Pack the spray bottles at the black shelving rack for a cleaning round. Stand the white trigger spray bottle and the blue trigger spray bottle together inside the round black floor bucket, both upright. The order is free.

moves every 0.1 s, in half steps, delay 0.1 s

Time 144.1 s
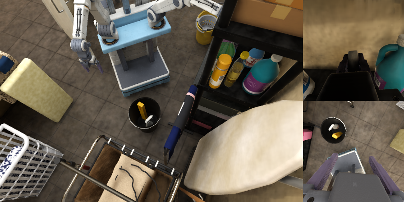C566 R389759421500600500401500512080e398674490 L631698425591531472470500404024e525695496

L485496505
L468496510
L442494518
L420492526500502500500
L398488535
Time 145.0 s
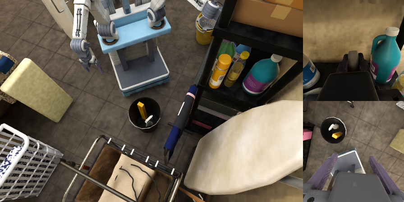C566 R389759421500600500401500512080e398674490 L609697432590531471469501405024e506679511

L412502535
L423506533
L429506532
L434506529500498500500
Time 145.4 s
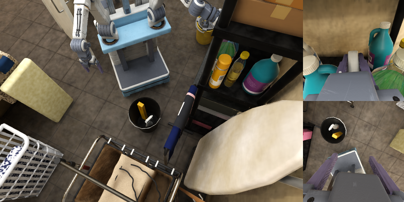C566 R389759421500600500401500512080e398674490 L595697438590531471469500405024e498675519

L440508526
L449510523
L460512517
L474512511
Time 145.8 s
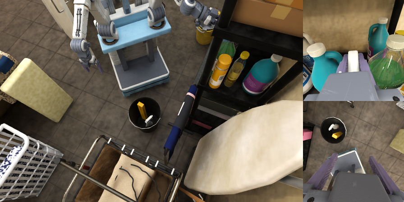C566 R389759421500600500401500512080e398674490 L586699442591531472470500405024e493673525

L485514505498498500518
hold
hold
hold
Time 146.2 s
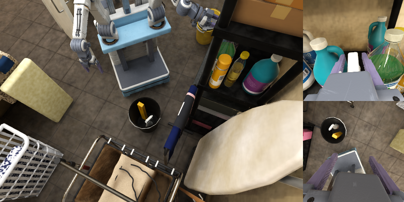C566 R389759421500600500401500512080e398674490 L583700443591531472471500404042e493673526

L500504502502500502500
L496504501503500507500
L491504504505500515500
L485506505509500528500
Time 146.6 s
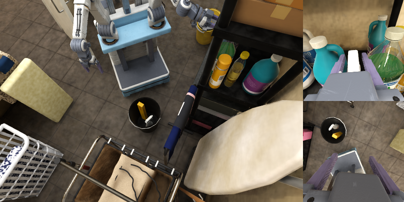C566 R389759421500600500401500512080e398674490 L583701443590533472471500404042e493673526

L480508509511500539500
L474508508514500545500
L472510507515500550500
L473510505515502551500
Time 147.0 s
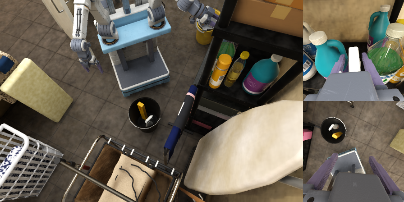C566 R389759421500600500401500512080e398674490 L581702444584548475471500404042e493673525

L475510504515502551500
L481508503515502551500
L486506501515500551500
L489504502515500551500
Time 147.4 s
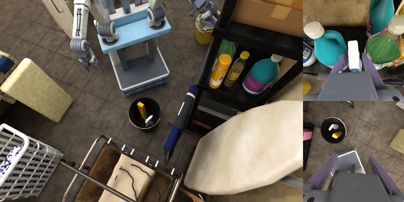C566 R389759421500600500401500512080e398674490 L576704445565574480471500404042e499676517

L491504503515500550500
L491502503513502541500
L494502501510502532500
L496500501506502521500
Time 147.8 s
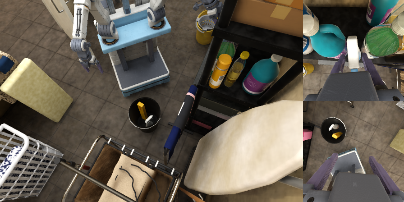C566 R389759421500600500401500512080e398674490 L575704446544589487471500404042e510682505

hold
hold
L500500500500498500460
L500500500500498500460
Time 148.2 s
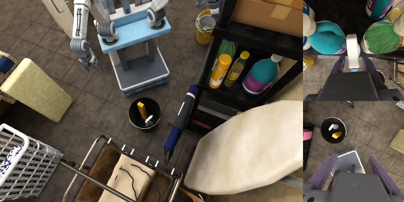C566 R389759421500600500401500512080e398674490 L575704446537592488470500405042e514685502

L500500500500500500464
L500500500500500500500
L498498500
L496494501
L493490503
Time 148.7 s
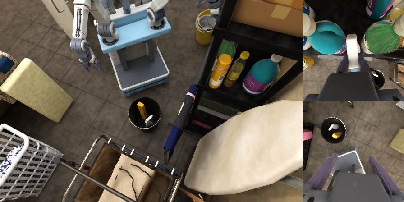C566 R389759421500600500401500512080e398674490 L575704446537592489471500404024e514685502

L491486504
L493482505
L495484503
hold
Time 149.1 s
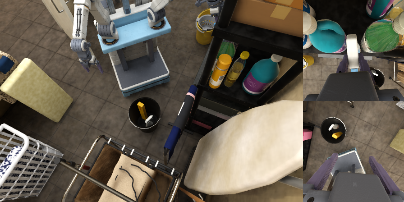C566 R389759421500600500401500512080e398674490 L574703446536592489471500404024e514686501

L498490502
hold
hold
hold
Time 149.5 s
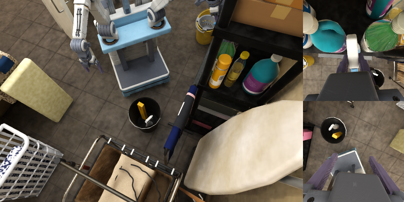C566 R389759421500600500401500512080e398674490 L573702446537592489471500404024e514686501

L500496500498500498500
hold
hold
L498494502500500498500
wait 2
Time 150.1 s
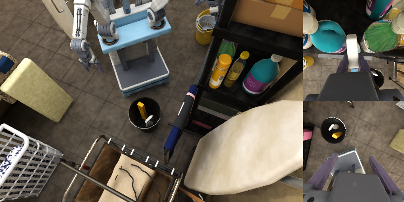C566 R389759421500600500401500512080e398674490 L573702446537592488471500404024e514685502

L500496500
L496494501
L491492504498502498500
L480486509498504498500
L471478513498508498500
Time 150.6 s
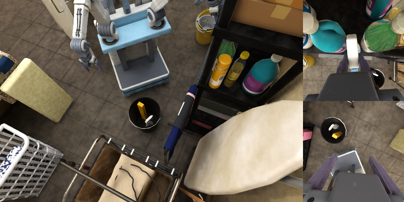C566 R389759421500600500401500512080e398674490 L573702447537592488470500405024e512684503

L463474516500510500500
L458470519500510500500
L451468522500512498500
L447470523500514498500
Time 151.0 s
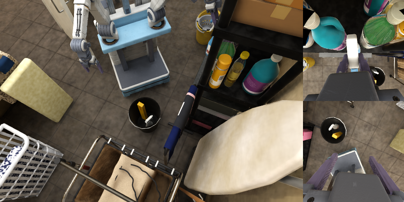C566 R389759421500600500401500512080e398674490 L567698449536592487465500406024e508681507

L437476521498518498500
L426486517498524500500
L414502513498532500500
L405520507500540500500
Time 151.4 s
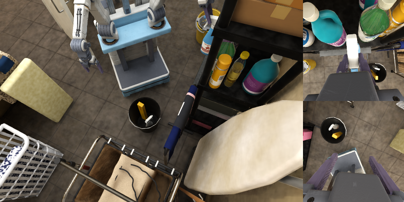C566 R389759421500600500401500512080e398674490 L557696452535592482456500410024e500676517

L405544499500546498500
L406564491500548500500
L413580486502550500500
L420590483502550500500
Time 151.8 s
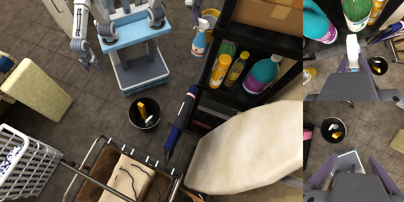C566 R389759421500600500401500512080e398674490 L543703451531592474435500424024e491673529

L424596480502552500500
L427598479500552500500
L429600477502550500500
L431600477502550500500
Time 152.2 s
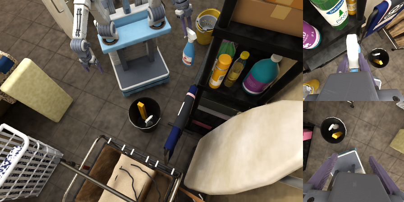C566 R389759421500600500401500512080e398674490 L531719448522592467417500445024e487672536

L431600477502550500500
L431600477500550500500
L431600477500550500500
L431600477500550500500
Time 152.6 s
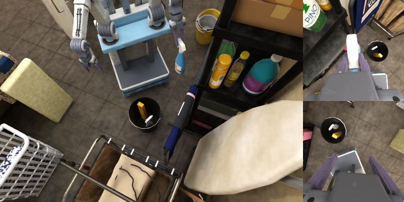C566 R389759421500600500401500512080e398674490 L520735444512592462405500469024e487672537

L431600479502552500500
L431600479502552500500
L433600480502550498500
L433600480500550498500
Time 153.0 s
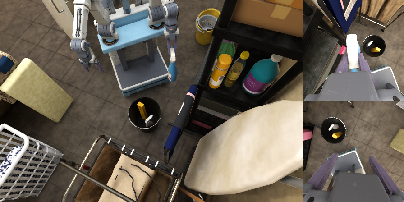C566 R389759421500600500401500512080e398674490 L509752440501592461400500497024e488672532

L433600480500550500500
L431600479500550500500
L432602482502550500500
L432602482502550498500
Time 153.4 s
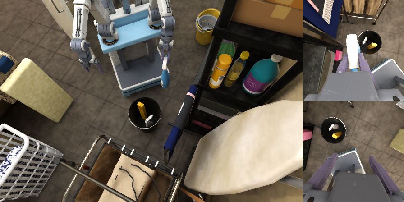C566 R389759421500600500401500512080e398674490 L498768437491592461403501524024e490674522

L432602482502552500500
L432600482500552500500
L432600482500552500500
L434602482500550498500
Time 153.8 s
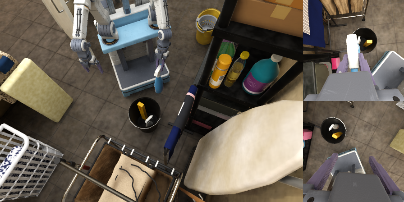C566 R389759421500600500401500512080e398674490 L487785433481592465414501550024e491678507

L436600482502550498500
L438594483502548500500
L446582486502542500500
L455566490502534500500
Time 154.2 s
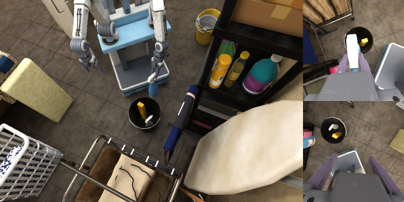C566 R389759421500600500401500512080e398674490 L479799431474592471428501569024e491684496

L469544492500524500500
L480522496
hold
hold
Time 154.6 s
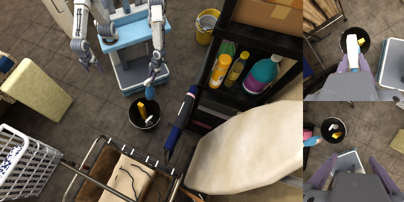C566 R389759421500600500401500512080e398674490 L473808429470592476440501580024e489690487

L500496500500500502500
L500496500
hold
L500496500500500502500
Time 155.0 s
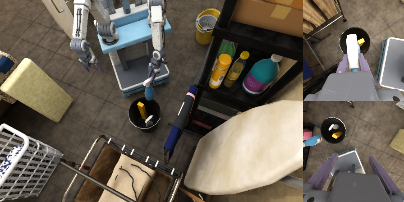C566 R389759421500600500401500512080e398674490 L472809429469592477440501580024e489690486

hold
hold
hold
R500508500e500510502 L500506500e502508502
R500526500e500526502 L500522500e502524502
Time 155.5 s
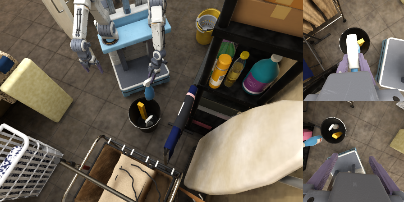C566 R389760421500600500401500512080e398674490 L472809429469592477440500580024e489690486

R500546500e500544500 L500542500e502542500
R500562500e500554498 L500558500500500502500e503556496
R500566500e500558498 L500562500e501560496
R500566500e500558498 L500562500e501560496
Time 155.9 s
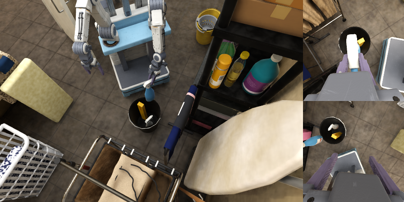C566 R389768421500600500401500512080e398681490 L472817429469592477440500580024e490698485

R500558502e500556500 L502556502e500556502
R500546502e501556504 L500542502e500548510
Re501540506 Le500534510
L500506500
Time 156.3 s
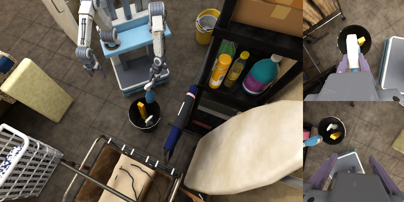C566 R389776421500600500401500512080e398690490 L472826429469592477440500580024e490707486

hold
hold
hold
L500500500
L497516495
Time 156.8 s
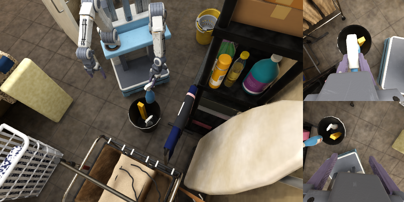C566 R389776421500600500401500512080e398691490 L472826429469592477440500580024e490707486

L489538492
L482568485
L475594481
L471618479
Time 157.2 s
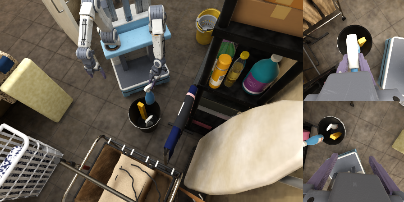C566 R389776421500600500401500512080e398691490 L470833428468592476440500580024e489713480

L467634478
L469644480
L473648483
L480648488
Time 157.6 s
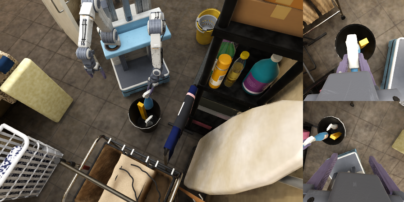C566 R389776421500600500401500512080e398691491 L466853423468592476440501580024e485730466

L487650494
L492650499
L496652501
L497652504
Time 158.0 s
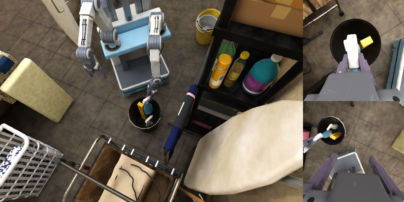C566 R389776421500600500401500512080e398691491 L464878422469592476440501580024e484752458

L499652504
L499650504
L500646502
L500640502
